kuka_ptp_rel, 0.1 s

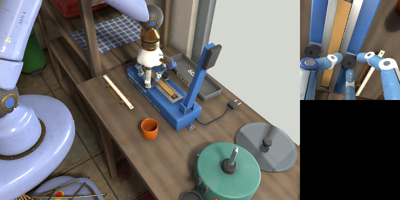R joints -31 40 -43 101 34 53 166, 528 -3 892, -1 0 -100, -98 22 1, 32, tips 0 -24 146, 20 12 147, -21 12 147. Torso joints 518. Base. Camera 112 -604 1562, 39 56 -73, 82 -57 0

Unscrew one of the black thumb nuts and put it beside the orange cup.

PTP_REL {A1 0.20, A2 -0.04, A3 0.25, A4 0.01, A5 -0.16, A6 -0.11, A7 -0.86}
GRIP(19.1)
SET_index({index_x -0.2, index_y -0.2, index_z -0.9})
SET_middle({middle_x 0.6, middle_y -0.5, middle_z -0.9})
